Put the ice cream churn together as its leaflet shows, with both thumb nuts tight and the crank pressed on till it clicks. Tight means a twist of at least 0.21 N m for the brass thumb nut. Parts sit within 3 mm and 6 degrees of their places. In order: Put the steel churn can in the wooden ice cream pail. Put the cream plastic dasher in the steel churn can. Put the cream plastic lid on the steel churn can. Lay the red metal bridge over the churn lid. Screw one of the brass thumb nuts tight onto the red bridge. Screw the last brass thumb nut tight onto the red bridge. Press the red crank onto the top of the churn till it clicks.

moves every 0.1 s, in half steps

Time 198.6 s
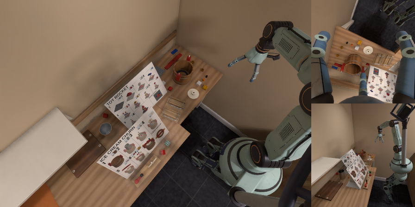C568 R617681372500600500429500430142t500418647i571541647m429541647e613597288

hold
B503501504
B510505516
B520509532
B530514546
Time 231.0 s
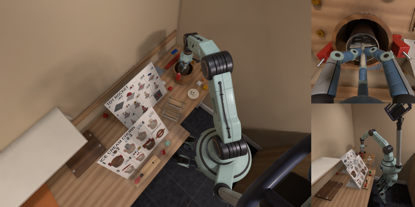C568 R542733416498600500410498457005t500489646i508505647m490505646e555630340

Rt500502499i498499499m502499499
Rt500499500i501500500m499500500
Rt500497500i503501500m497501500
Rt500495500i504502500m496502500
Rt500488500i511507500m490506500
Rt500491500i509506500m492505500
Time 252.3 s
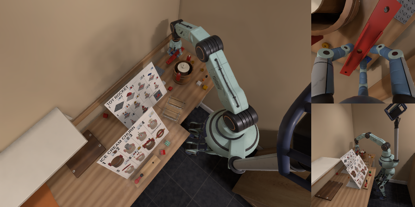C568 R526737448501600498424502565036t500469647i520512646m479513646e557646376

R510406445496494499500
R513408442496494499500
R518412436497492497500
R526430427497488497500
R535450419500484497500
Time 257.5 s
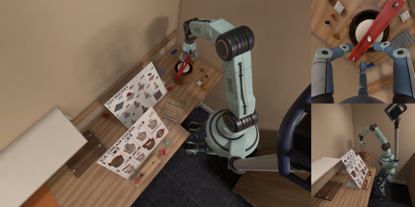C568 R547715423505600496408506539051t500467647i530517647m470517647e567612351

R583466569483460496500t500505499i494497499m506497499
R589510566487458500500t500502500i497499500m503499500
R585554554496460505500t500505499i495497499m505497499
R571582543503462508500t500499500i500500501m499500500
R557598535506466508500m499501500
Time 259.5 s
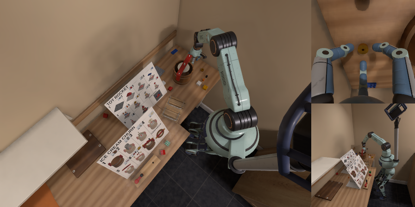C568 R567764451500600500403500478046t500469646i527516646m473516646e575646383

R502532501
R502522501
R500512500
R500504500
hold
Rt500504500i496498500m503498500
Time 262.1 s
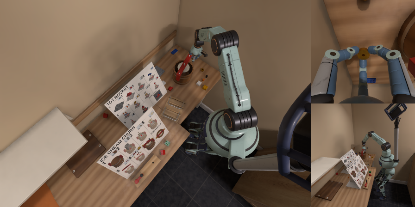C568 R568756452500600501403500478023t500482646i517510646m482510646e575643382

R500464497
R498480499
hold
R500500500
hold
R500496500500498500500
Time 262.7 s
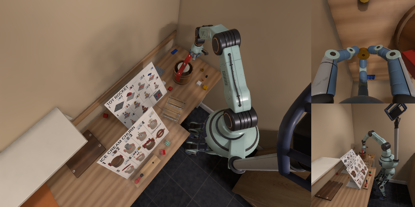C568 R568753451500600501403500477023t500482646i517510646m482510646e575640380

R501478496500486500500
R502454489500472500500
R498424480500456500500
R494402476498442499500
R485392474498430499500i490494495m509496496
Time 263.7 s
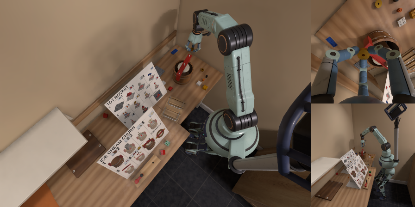C568 R555716439500600500476500403022t500482646i517510646m483510646e572619362

R475518465500456500500
R489526482499480502500
R497522495t500508497i489493495m510495496
Rt500506498i491495496m508496497
Rt500506497
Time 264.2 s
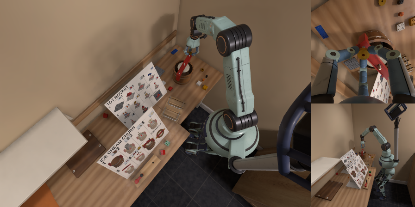C568 R552721436499600500491500400023t500482646i517510646m483510646e571618360

Rt500507497
R500500500
R501506498
R501514498
R501516498
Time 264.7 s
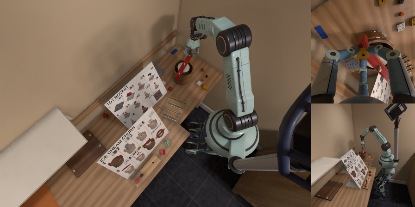C568 R552723435499600500490500400023t500482646i517510646m482510646e570618361

R500514500
R500514500
R500512500
R500508500
hold
R501502498t500508496i490494495m511495495
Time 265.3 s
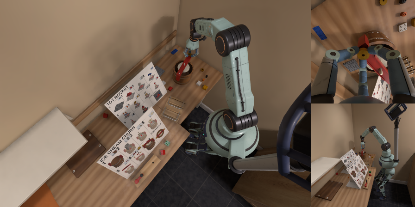C568 R552725436499600500490500400023t500482646i517510646m482510646e570619362

Rt500509496i489493494m512494494
R501502498501508498500t500512495i486491493m516492492
R501502498500548500500t500513494i484491492m517492491
R503502500500592500500
R503502500498614499500
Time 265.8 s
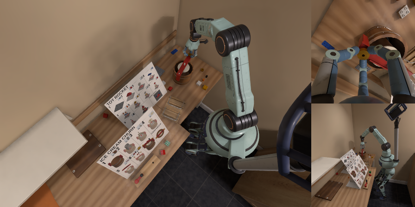C568 R552725436500600501448500415022t500482646i516510646m483510646e570619362

R501502498500618500500i484491491m517491491
R501502498500620500500
R501502498499618502500
R501502498499618502500
R501502498500616500500
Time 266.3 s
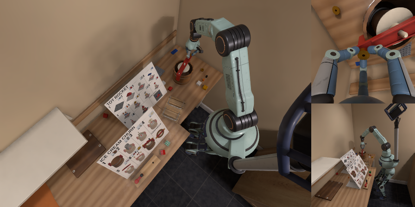C568 R553725435499600500400499509022t500483646i517510646m483511646e570619362

R501502498500618500500
R501502498500616500500
R500502500500616500500i482492491m516490491
R500502500500618500500
R500502500500618500500
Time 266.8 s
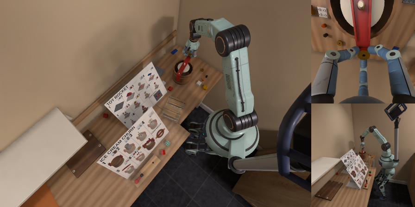C568 R553725435500600501462499593022t500483646i517510646m483511646e570619361

R500502500500618500500
R502504501500618500500
R502504501500618500500
R502502501502618501500
R502502501502616501500
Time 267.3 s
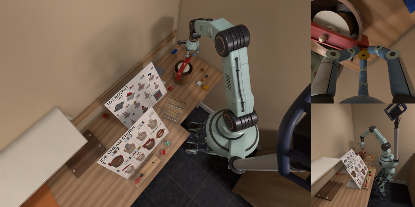C568 R552725435500600501565499576022t500483646i517510646m483510646e570619361

R502502501499616502500
R502502501499616502500
R502504501500618500500
R503502500500618500500
R503502500500616500500
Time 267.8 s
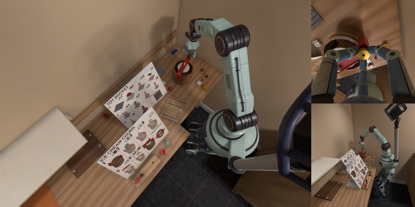C568 R552725435500600500597500476022t500482646i517510646m483510645e570619362

R504504501500618500500
R503504500500616500500
R503504500500610500500
R503504500498568499500
R503504500498524499500t500510496i486495494m513493494
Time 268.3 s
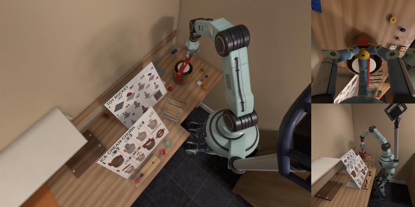C568 R552726436500600500547500412022t500482646i516510646m482509646e570619362

Rt500503498i495498498m505498498
Rt500499500i501500500m499501500
R500504500500500500500t500497500i503501500m498502500
Rt500496500i504502500m497502500
hold
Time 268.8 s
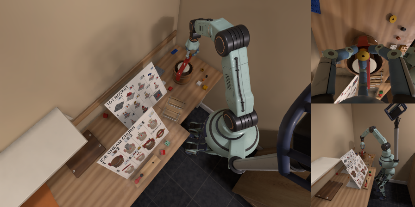C568 R552726436500600500546500411029t500478646i519511646m479511646e570620362

Rm499501500
Rt500498500i502501500
R500498500500498500500
R501490498500488500500i501501501m499501501
R501484498500470500500t500499501
R501488498500434500500
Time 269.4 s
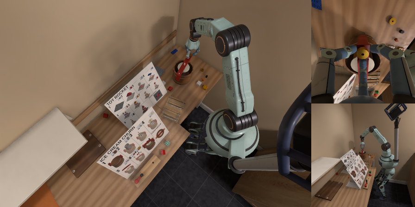C568 R552724435500600500556500417034t500475646i522513647m478513647e570619361

R500496500500404500500
R500498500500390500500
R500498500500388500500
R500500500500386500500
R500500500500386500500
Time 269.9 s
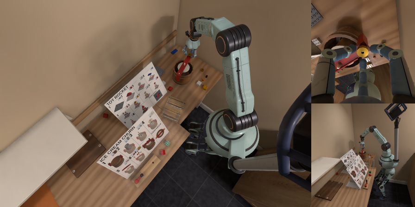C568 R552723435500600500600500500035t500475647i522513647m478513647e570618361

R500500500500384500500
R500500500500388500500
R500500500500388500500
R500500500500386500500
R502500501500388500500
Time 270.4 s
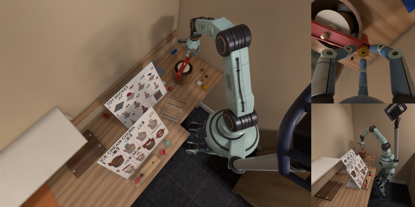C568 R553723435500600501548499588035t500475647i522513647m478513647e570618361

R502500501500388500500
R500500500500386500500
R500500500501386498500
R500500500501388498500
R498500499498386499500
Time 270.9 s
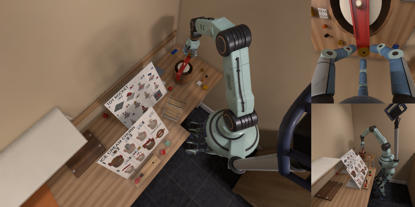C568 R553723435500600501446499584035t500475647i522513647m478513647e570618361

R500500500498388499500
R500500500500386500500
R500500500500388500500
R500500500500386500500
R500500500500386500500
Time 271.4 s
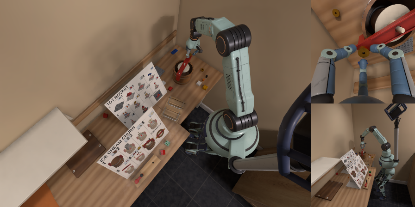C568 R553723435499600500400499494035t500475647i522513647m478513647e570619361

R500500500501388498500
R500500500501386498500
R498502499500386500500
R500502500500386500500
R500502500500392500500
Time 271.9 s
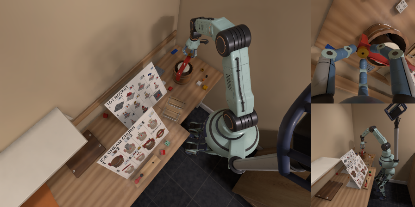C568 R552724435500600500457500410035t500475647i522513647m478513647e570619361

R500506500500422500500
R500512500500454500500t500506500i495497500m505497500
R500510500500478500500
Rt500506500i495497500m505497500
Rt500501500i495497500m505497500
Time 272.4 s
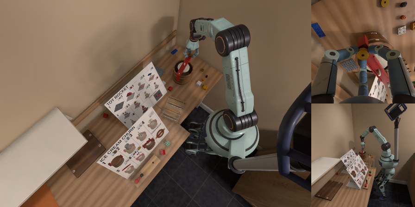C568 R552725435500600500497500400026t500479647i518510647m481511647e570619362

Ri497498499m501500499
Rt500507497i493496496m508496496
R500500500t500513494i487492492m514492492
hold
Ri488493494
hold
Rm513492494
hold
hold
R500496500
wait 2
R500498500500550500500
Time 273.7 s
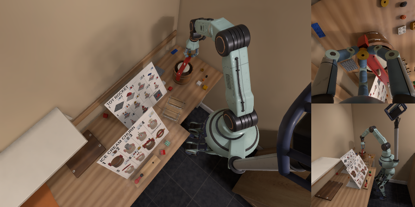C568 R552725435500600500492500400022t500481647i516509647m483510647e570619362

R500498500500598500500
R501498498500618500500t500512495i487493493m513490493
R501498498500618500500t500513495i485492492m514488492
R500498500500618500500t500514494i483491491m516487491
R500498500500618500500t500515493i482491490m517487490
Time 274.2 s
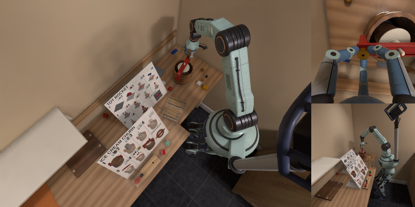C568 R552725435500600500408500460022t500481647i516509646m483511647e570619362

R500498500500620500500
R500498500500620500500m516486490
R502498501500620500500
R502498501500618500500
R502498501500618500500
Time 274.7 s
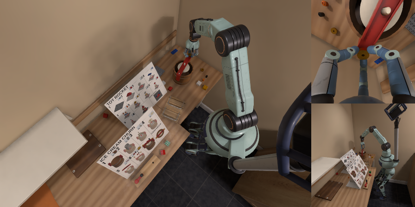C568 R552726435500600501424500565022t500481647i516509646m484511647e570619362

R503498503500618500500
R504498501502618501500
R504498501502618501500
R503498500500620500500
R503498500500618500500
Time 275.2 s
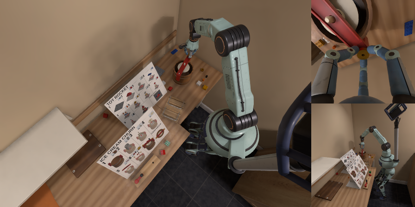C568 R552726435501600500524499597022t500481647i517509646m484511646e570619362

R503498500500618500500
R504498498502618501500i481492490m515485490
R506498500502618501500
R503498500500618500500
R503498500500618500500
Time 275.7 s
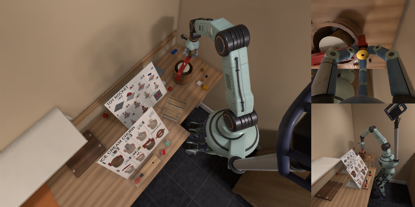C568 R552726435501600500598499521022t500481647i516509646m483509647e570619362

R504498498500616500500
R503498497500620500500
R501498498500620500500
R501498498500616500500
R501500498500610500500
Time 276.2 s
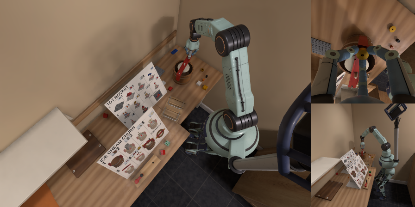C568 R552726435500600500563500422022t500480647i515509646m482509647e570619362

R501500498500570500500
R500498500500524500500t500512495i487494493m513491493
Rt500504498i496498498m505497498
Rt500499500i501500500m499501500
Rt500497500i503501500m498501500
Rt500495500i504502500m496502500
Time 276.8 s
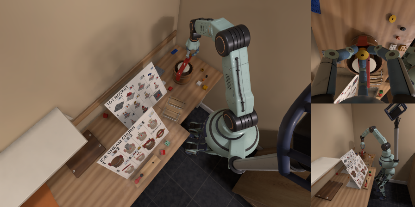C568 R552725435500600500546500411026t500478647i517510647m480510647e570619362

Rt500495500i506503500m496503500
Rt500497500i504502500m498502500
hold
R500500500500498500500
R498494499500486500500
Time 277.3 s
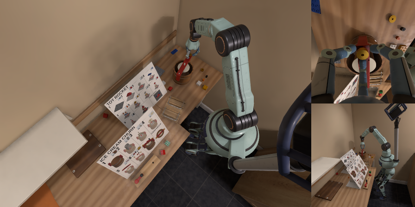C568 R552725435500600500547500411035t500474647i522513647m477512647e570619362

R498488499500470500500
R500490500500436500500
R502496501500404500500
R500500500500390500500
R500500500500386500500
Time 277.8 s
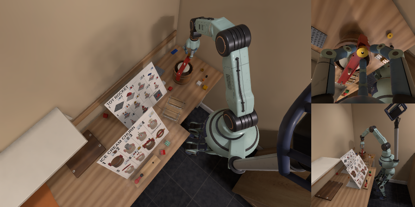C568 R552724435500600500591500459035t500474647i522513647m477512647e570619361

R500500500500386500500
R500500500500388500500
R500502500500386500500
R501500498500386500500
R501500498500388500500
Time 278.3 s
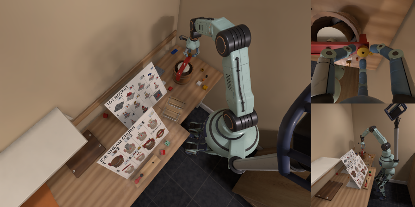C568 R553724435500600500579500561035t500474647i522513647m477512647e570619361

R500500500500388500500
R499500502500388500500
R499500502500388500500
R500500500500388500500
R500500500500388500500
